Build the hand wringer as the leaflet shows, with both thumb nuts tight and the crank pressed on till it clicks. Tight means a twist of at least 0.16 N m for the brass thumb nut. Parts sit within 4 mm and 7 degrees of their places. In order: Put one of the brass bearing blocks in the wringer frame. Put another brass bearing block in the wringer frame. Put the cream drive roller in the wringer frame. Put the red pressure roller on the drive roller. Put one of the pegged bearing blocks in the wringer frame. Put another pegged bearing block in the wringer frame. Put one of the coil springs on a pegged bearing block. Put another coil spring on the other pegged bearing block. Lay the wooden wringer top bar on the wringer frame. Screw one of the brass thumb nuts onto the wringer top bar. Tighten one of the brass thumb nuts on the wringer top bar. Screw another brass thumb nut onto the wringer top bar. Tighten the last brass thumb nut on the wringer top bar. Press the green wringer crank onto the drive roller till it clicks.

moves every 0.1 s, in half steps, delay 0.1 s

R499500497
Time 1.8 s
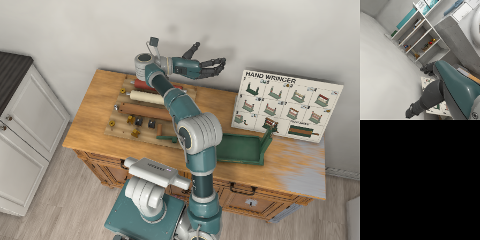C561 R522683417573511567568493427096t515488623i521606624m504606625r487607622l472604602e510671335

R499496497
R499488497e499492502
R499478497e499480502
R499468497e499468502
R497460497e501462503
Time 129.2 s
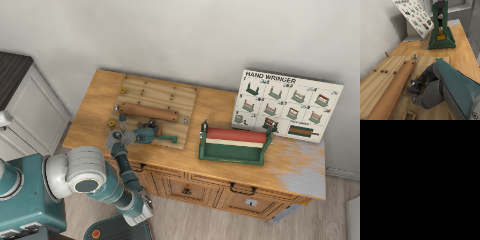C561 R460802411516565575598500479022t515521624i515573625m506543574r490540566l478539560e457760305

Rt500504500i500495500
Rt500504500i500495500
Rt500504500i500495500
Ri500495500
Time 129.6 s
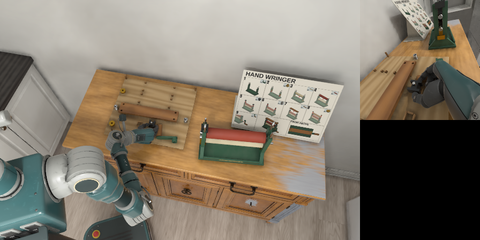C561 R460802411516565575598500479015t515525624i515567626m506544574r490540566l478539560e457760305

Ri500496499
Rt501511497i502489496m500500498r500500498l500500498
Rt502519495i503482494m500500497r500500497l501500497
Rt502521493i503480493m500500497r500500497
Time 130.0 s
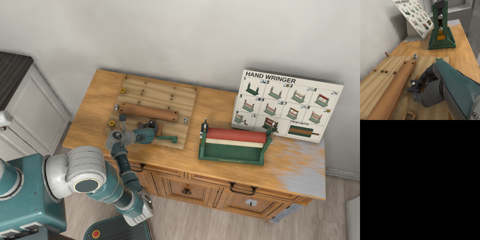C561 R460802411516565575598500479013t515526624i516565625m506544572r490540564l479539558e457760305

Rt502521494m500500497r500500497l501501497
R498496499m500500497r500500497
R498492499m500500497r500500497l501501498
R498484499m500500497r500500497l500500498e510498501
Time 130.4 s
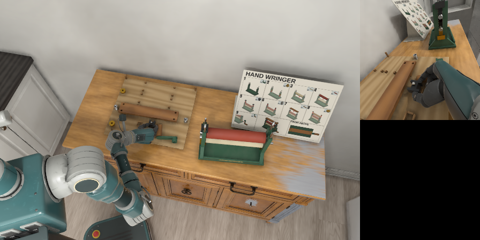C561 R460802411516565575598500479013t515527624i515565625m506544568r490540561l479540555e457760305

R499472497e513496500
R509452499499504502500m500500497r500501497l500500498e513496500
R525430499498510506500e512496502
R544414499498514508500e517496507
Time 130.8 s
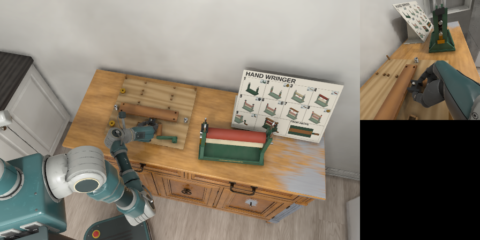C561 R462793411517565574597502476013t515527624i515565625m506544565r490541557l479540552e459760305

R559408499498516508500m500501498r500501499l500501499e522494511
R568408498498516508500e527492515
R573410495498514508500e530490518
R576412492498512508500r499501499l500501499e535488517
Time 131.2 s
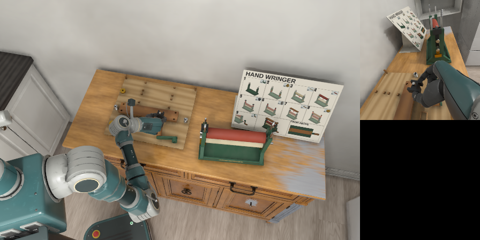C561 R475775411520568571594507467013t515527624i515565625m506545563r490541557l478541551e464758307

R578414491498510506500e539486516
R581416489499510504500e541482515
R584420486499508504500e542480513
R585424482499506504500e544478507
